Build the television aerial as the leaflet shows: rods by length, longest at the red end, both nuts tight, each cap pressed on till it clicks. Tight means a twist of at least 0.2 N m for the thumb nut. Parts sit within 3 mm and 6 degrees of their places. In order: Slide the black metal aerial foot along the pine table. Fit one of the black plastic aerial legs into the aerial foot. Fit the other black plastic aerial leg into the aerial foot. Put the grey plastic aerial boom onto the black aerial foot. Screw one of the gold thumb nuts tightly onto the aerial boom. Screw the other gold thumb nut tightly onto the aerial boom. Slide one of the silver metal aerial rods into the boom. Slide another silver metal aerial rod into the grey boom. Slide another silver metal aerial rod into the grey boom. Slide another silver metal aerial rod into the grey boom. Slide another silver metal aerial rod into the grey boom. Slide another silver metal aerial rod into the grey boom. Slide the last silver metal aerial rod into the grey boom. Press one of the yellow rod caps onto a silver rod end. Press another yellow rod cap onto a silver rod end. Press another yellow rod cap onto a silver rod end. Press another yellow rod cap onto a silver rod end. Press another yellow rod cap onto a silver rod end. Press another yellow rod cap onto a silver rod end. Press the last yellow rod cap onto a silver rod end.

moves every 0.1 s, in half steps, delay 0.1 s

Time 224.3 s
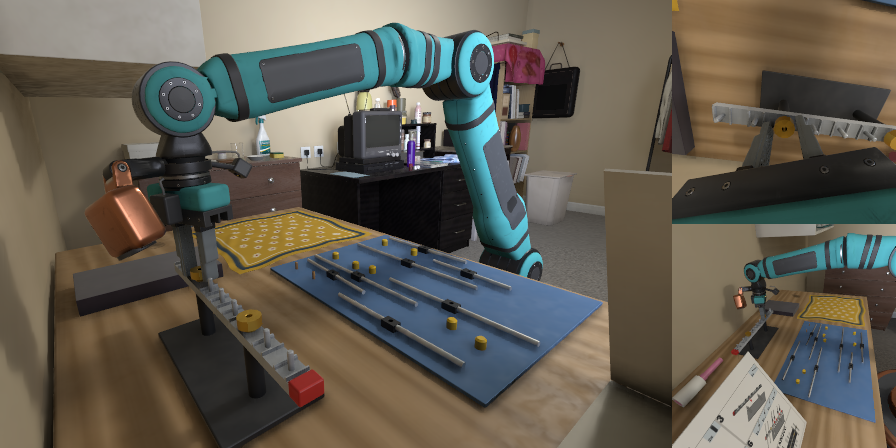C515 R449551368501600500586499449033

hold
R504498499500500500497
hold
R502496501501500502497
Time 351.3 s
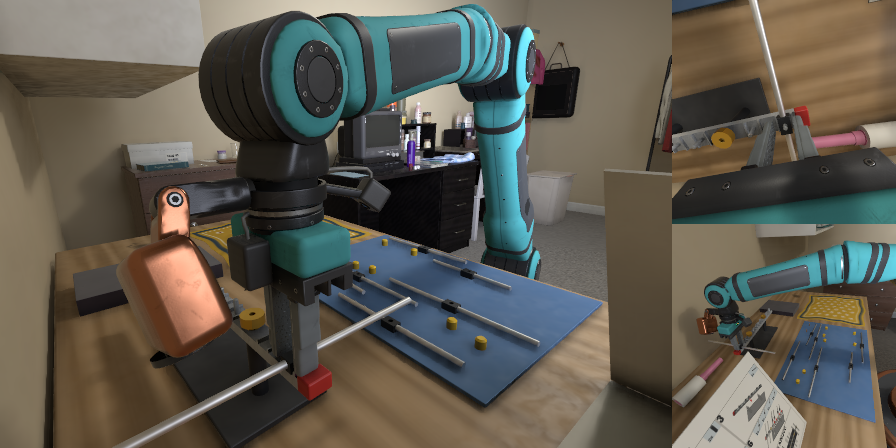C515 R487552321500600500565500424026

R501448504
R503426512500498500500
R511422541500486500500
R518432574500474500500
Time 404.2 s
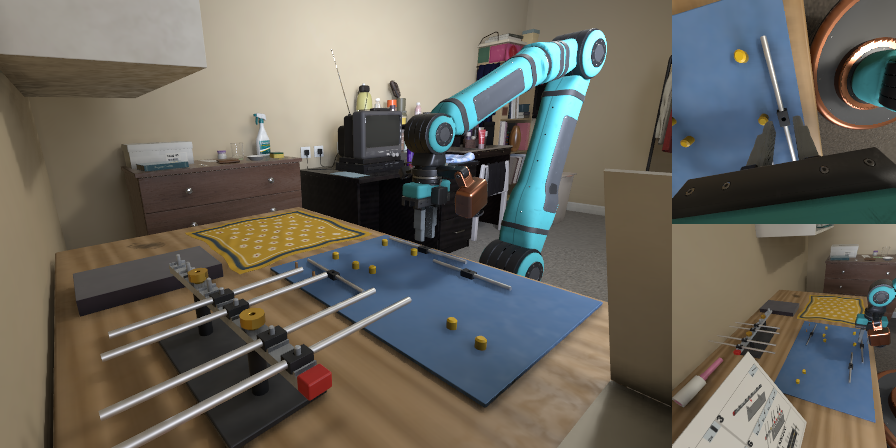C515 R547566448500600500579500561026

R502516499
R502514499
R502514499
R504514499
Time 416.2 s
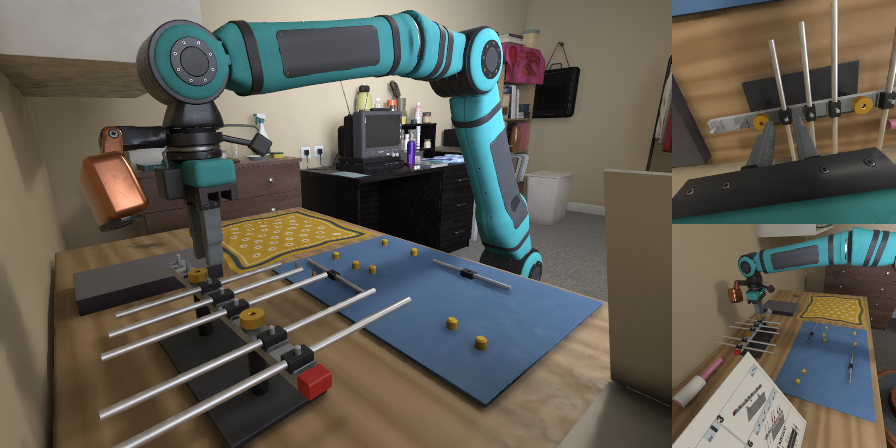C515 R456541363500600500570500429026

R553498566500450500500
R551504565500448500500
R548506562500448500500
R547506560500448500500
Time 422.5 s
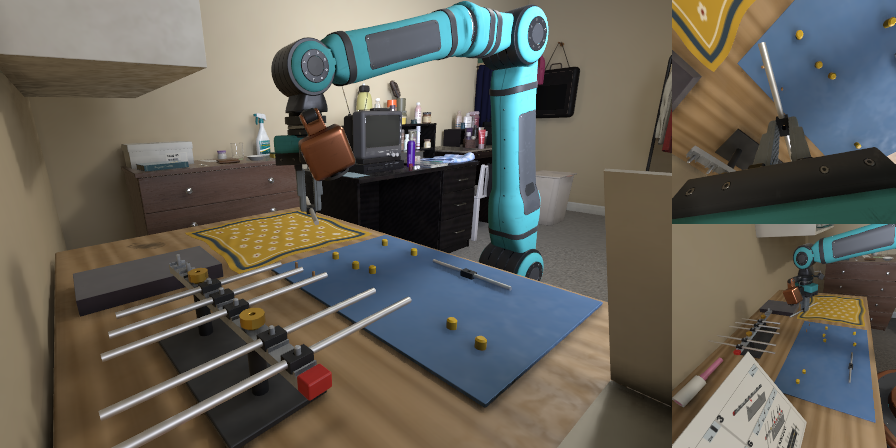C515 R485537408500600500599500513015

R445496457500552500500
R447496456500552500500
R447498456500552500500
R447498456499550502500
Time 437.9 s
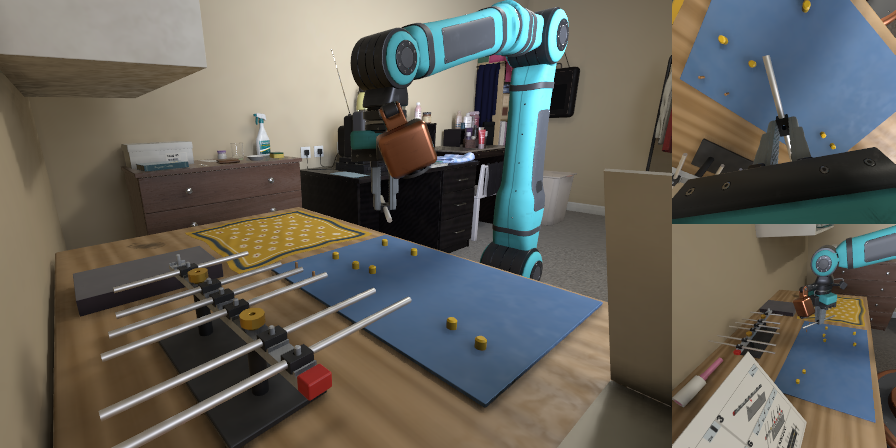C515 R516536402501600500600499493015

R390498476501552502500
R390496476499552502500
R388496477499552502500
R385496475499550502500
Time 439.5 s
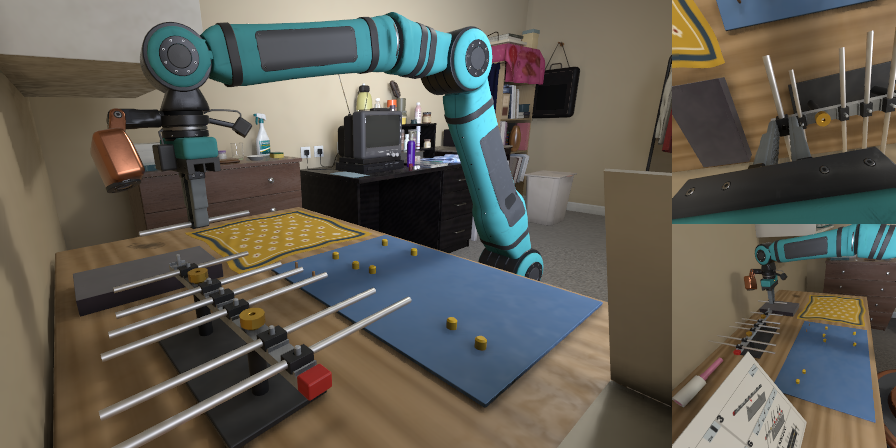C515 R441537385501600500566500424015

R471540493
R491526498
hold
hold
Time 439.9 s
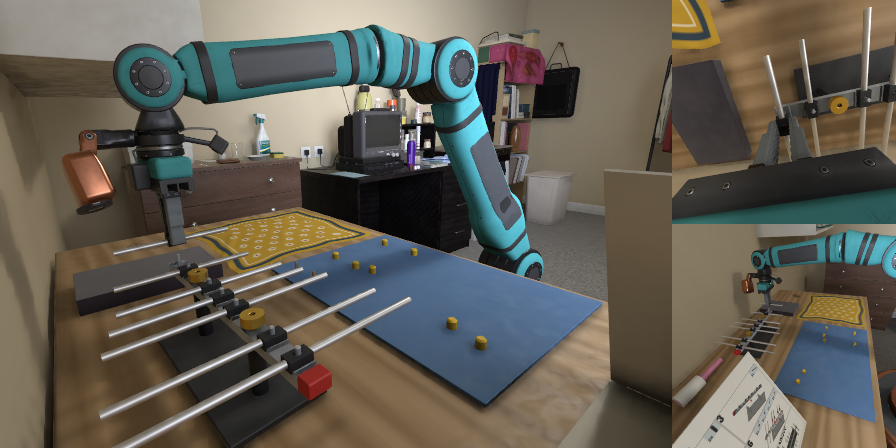C515 R434543384500600500566500425015

hold
hold
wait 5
R504502499
R504506499
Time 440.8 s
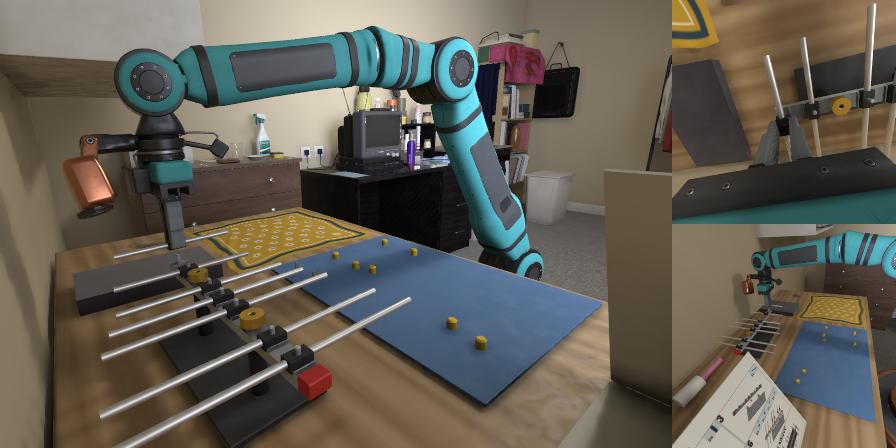C515 R434544384500600500566500425015

R504508499
hold
hold
hold
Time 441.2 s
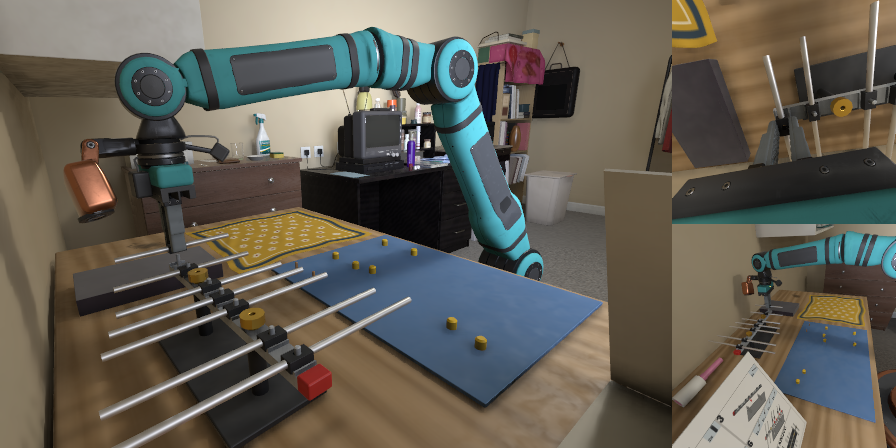C515 R434546384500600500566500425015

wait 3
R502498501
R502500501
R502502501
R502502499
R502504499
R502504499
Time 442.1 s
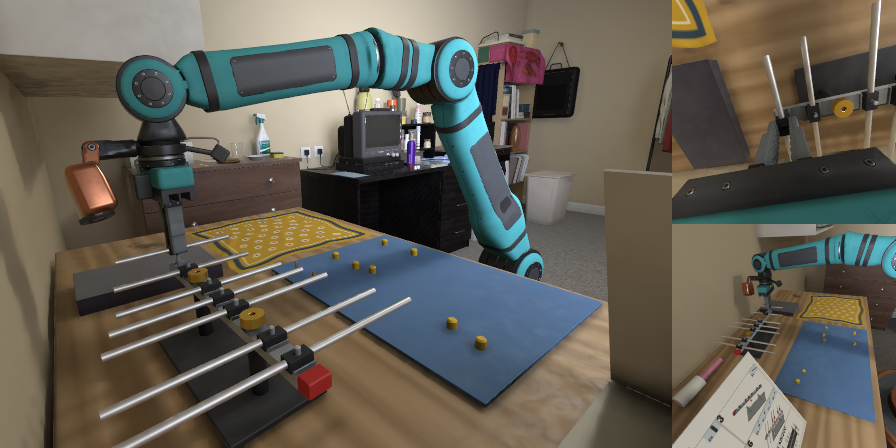C515 R434546384500600500566500425015

R504506499
R502506501
R502506501
R502506501
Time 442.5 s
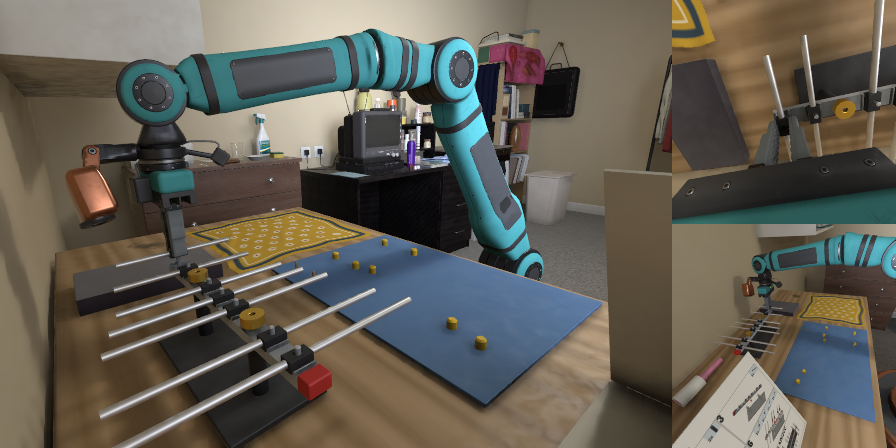C515 R434548384500600500566500425015

R502506501
R502506501
R502506501
R502506499
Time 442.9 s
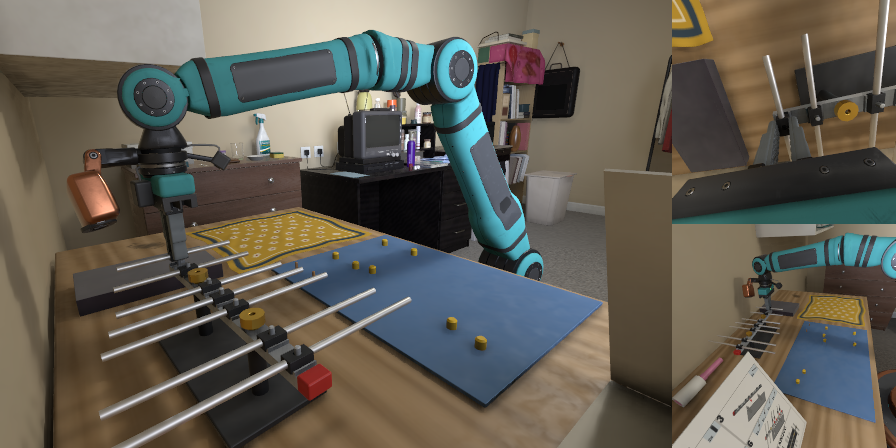C515 R434549384500600500566500425015

R502506499
R502506499
R502506499
R502506501
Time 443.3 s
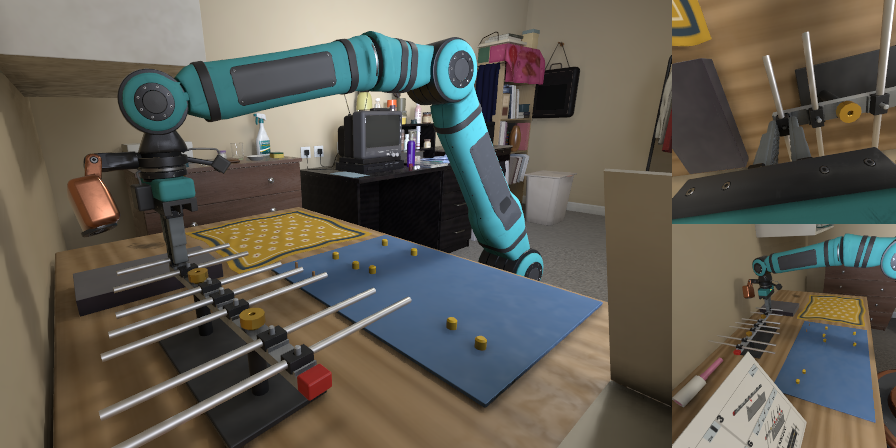C515 R434550384500600500566500425015

R502506501
R502506501
R502504501
hold
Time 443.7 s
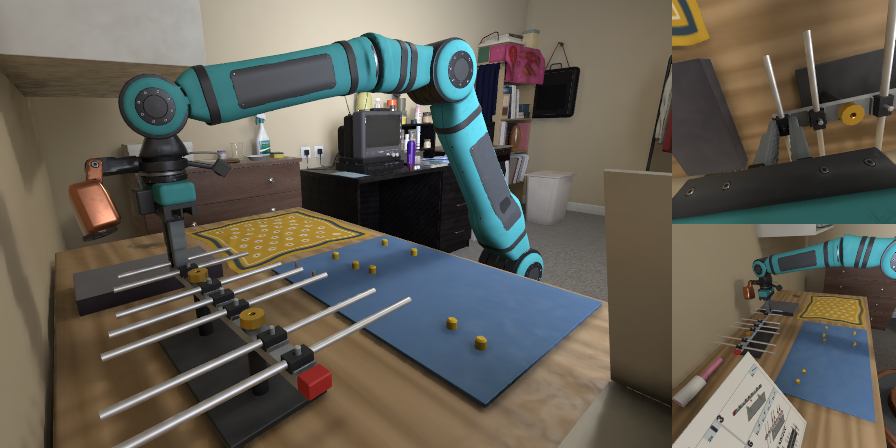C515 R434552384500600500566500425015

hold
R502496499
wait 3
R502498501500500500515
R502500501500500500511
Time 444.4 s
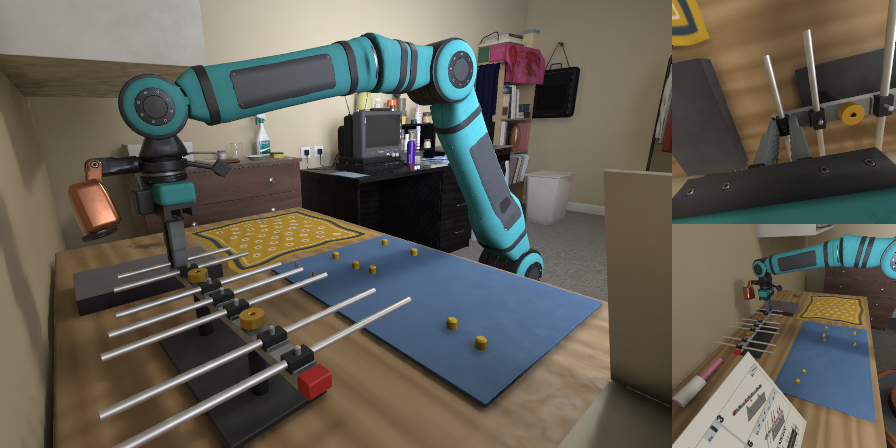C515 R434552384500600500566500425015

R502504501
hold
hold
R504498499
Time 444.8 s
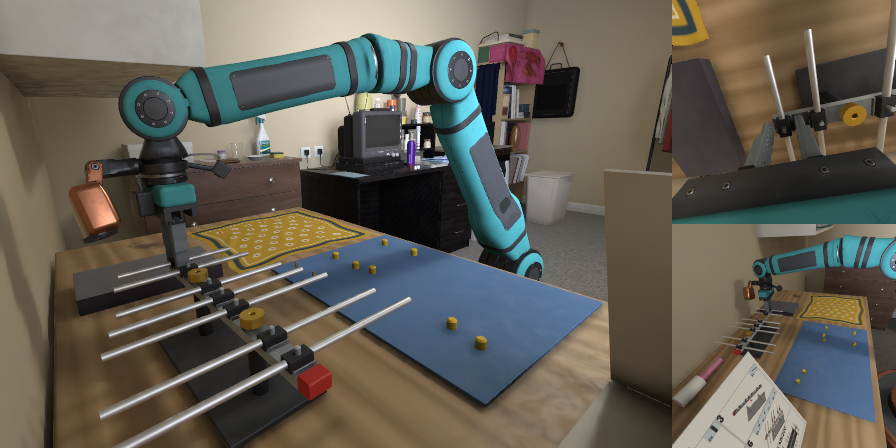C515 R434553384500600500566500425026

hold
hold
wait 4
R502486501
R501472502
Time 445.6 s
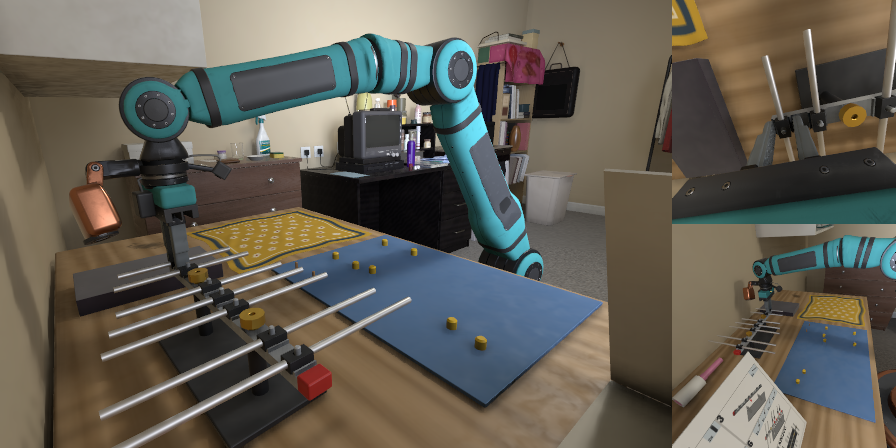C515 R434553384500600500566500425026

R503446503
R509426510
R533426530
R558438555
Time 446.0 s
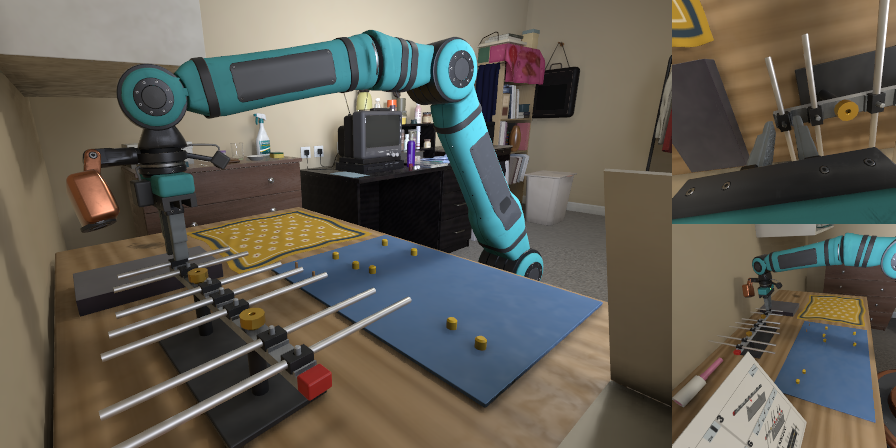C515 R434547384500600500566500425026

R584466574
R600486585
R606504592
R607510595
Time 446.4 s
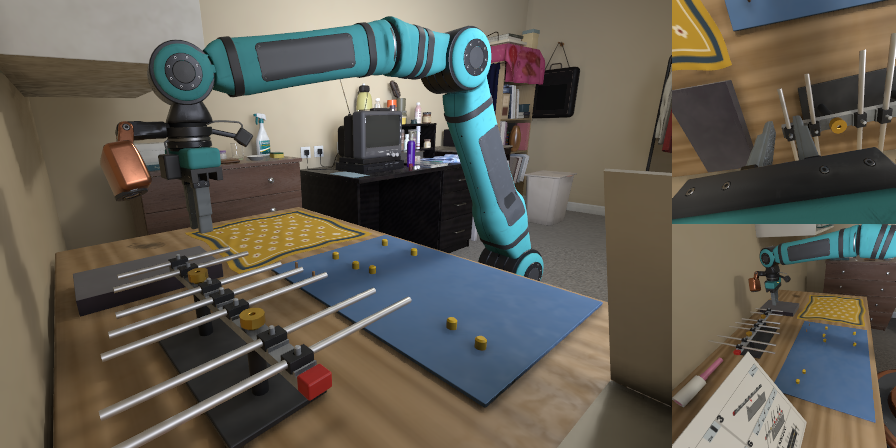C515 R444540393500600500566500425026

R607512595
R604512594
R605514596
R603514598
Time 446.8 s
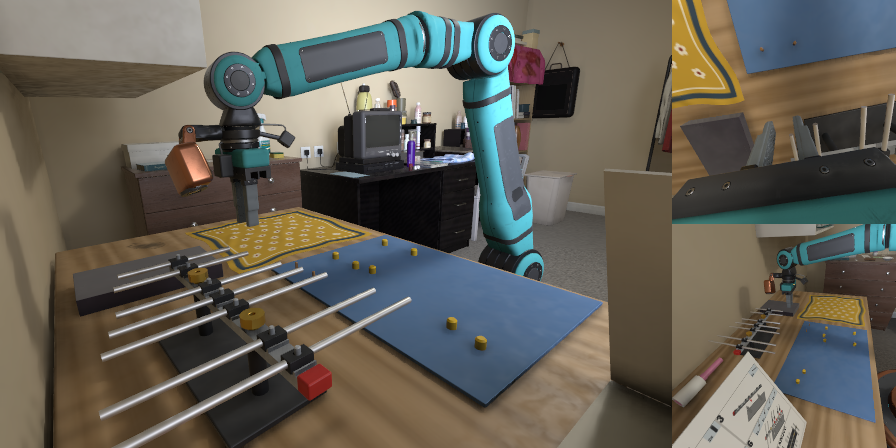C515 R459542407500600500566500425026

R603512598
R605510596
R605512596
R604520592
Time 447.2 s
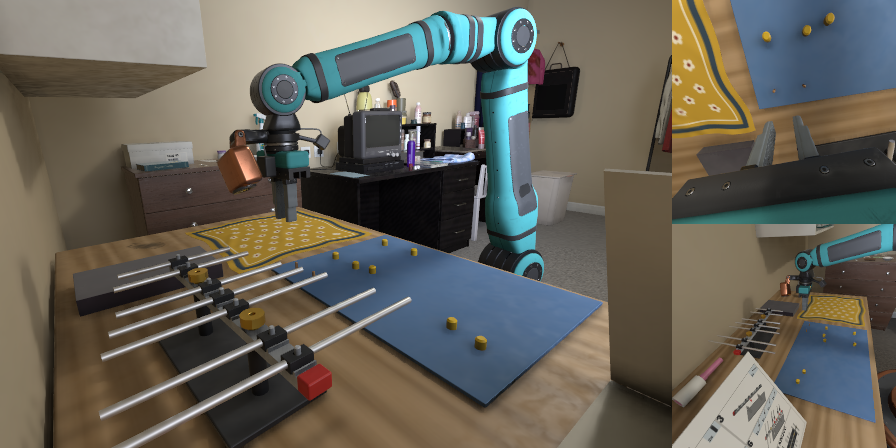C515 R474545421500600500566500425026

R595544584
R584568573
R568586558
R553590544
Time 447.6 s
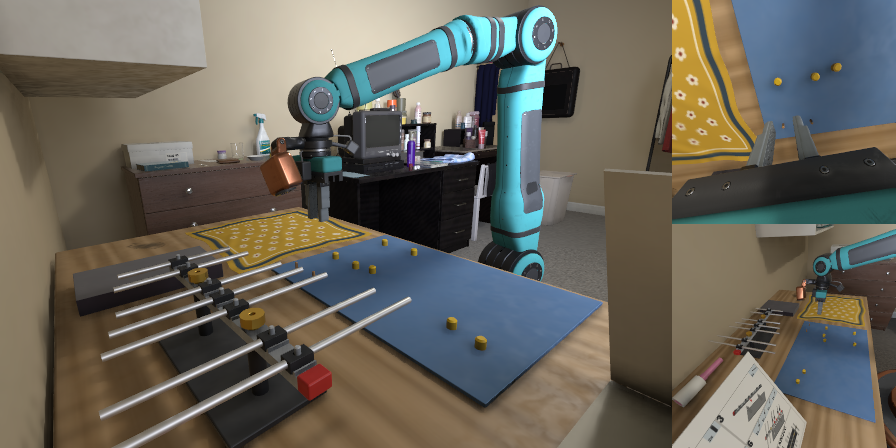C515 R489550434500600500566500425026

R537576531
R525556522
hold
hold
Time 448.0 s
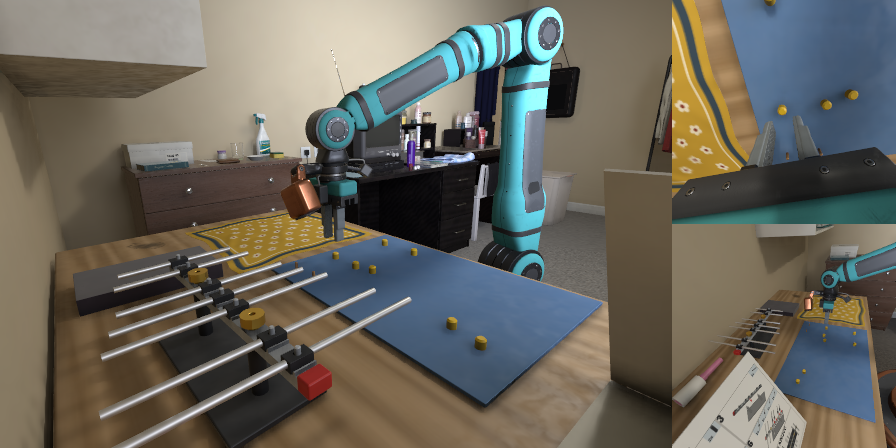C515 R495563440500600500566500425026

hold
hold
hold
R502506499
R502516499
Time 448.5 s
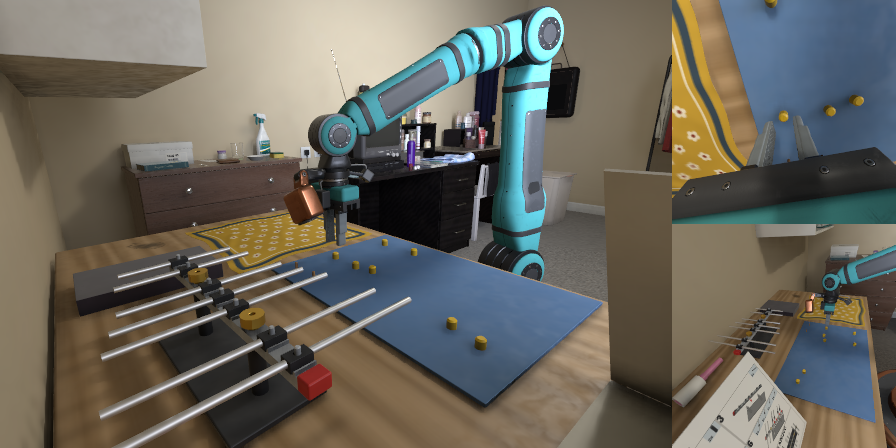C515 R496565441500600500566500425026

R502534499
R502546499
R500546500
R499536498
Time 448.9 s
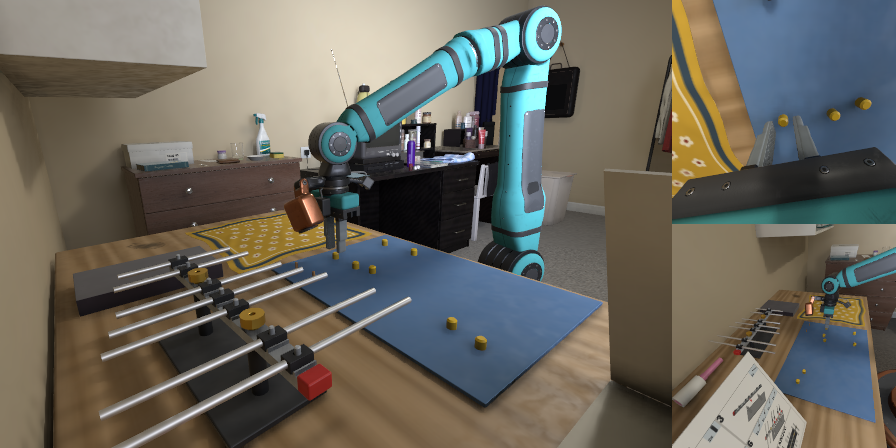C515 R496570440500600500566500425026

R500522500
hold
hold
hold
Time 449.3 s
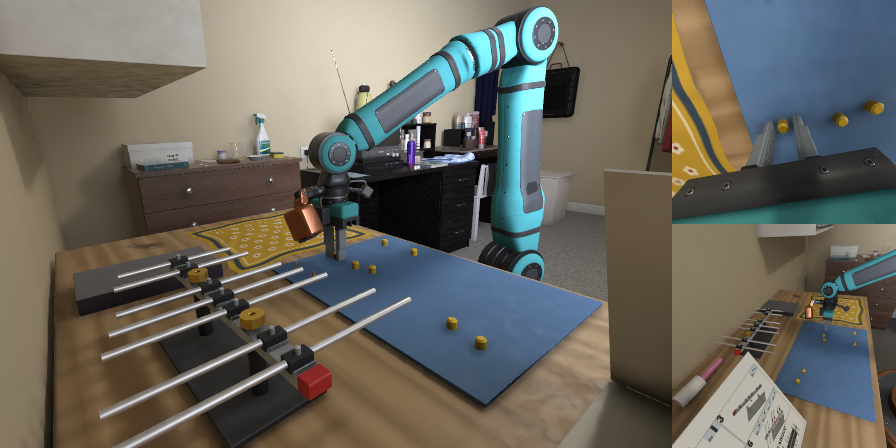C515 R496574440500600500566500425026

R502498499
hold
R502498499500500500474
hold
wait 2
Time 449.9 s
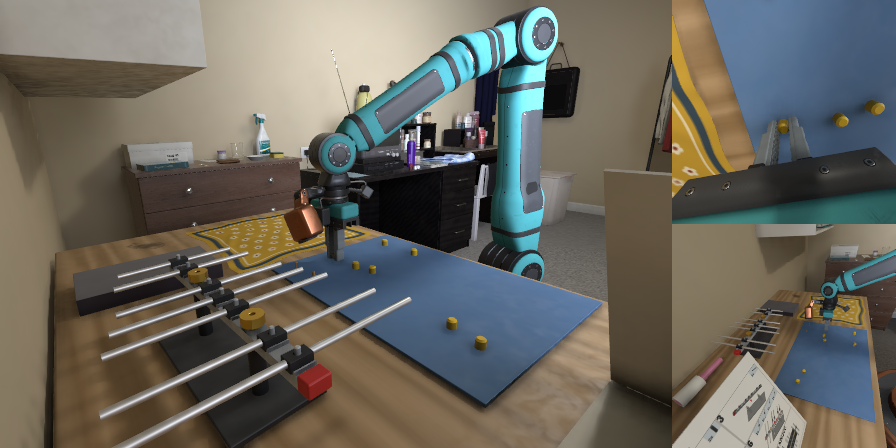C515 R496574440500600500566500425014

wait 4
R501486502
R501474502
R501446502
R501420502
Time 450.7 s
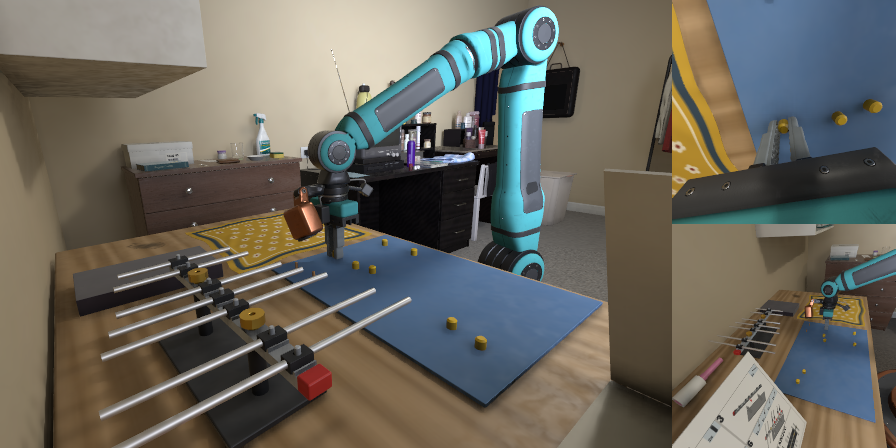C515 R495572440500600500566500425014

R500390500
R498372499
R492362492
R481366482
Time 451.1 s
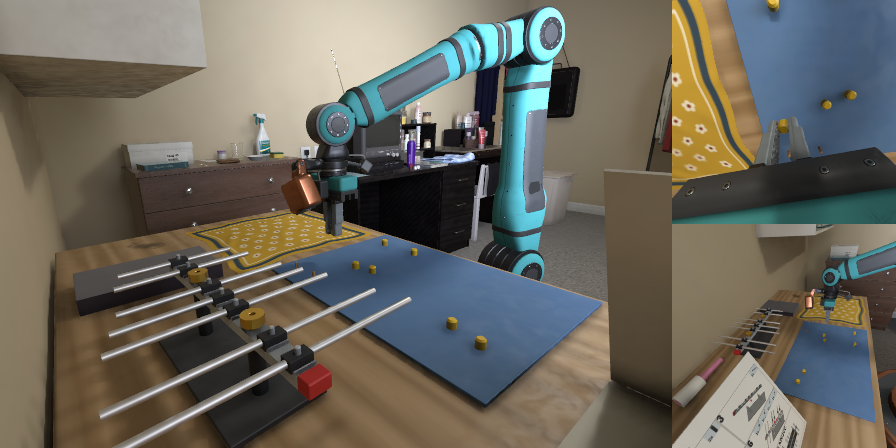C515 R495557440500600500566500425014

R458390460
R434418439
R414452420
R401474409
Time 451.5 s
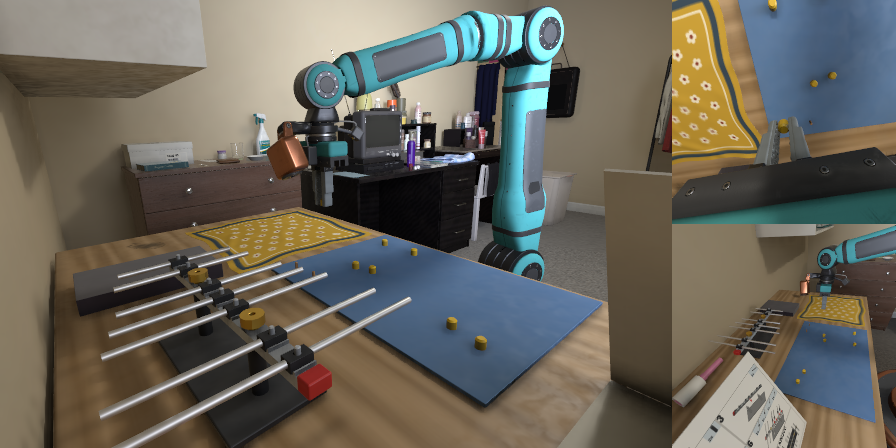C515 R489541435500600500566500425014

R397490404
R395496402
R395498404
R395498402
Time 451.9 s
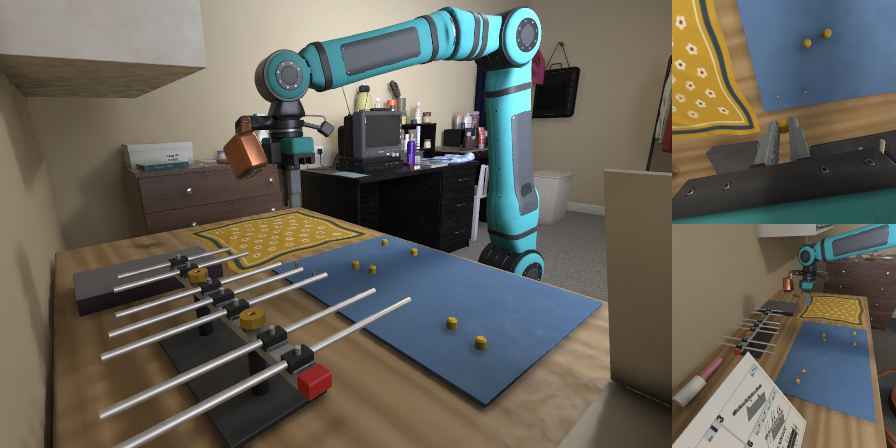C515 R473539421501600501566500425014

R397498402
R397496402
R401494401
R401494401
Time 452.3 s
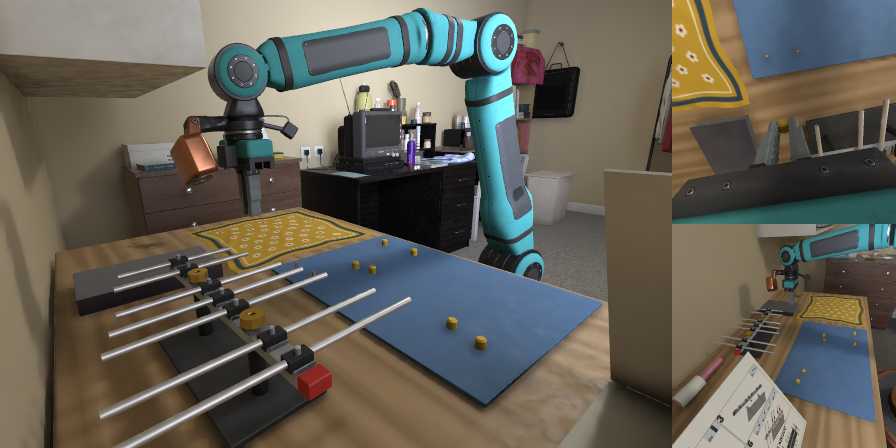C515 R457539406501600501566500425014

R399494401
R399500403
R410514413
R427530429
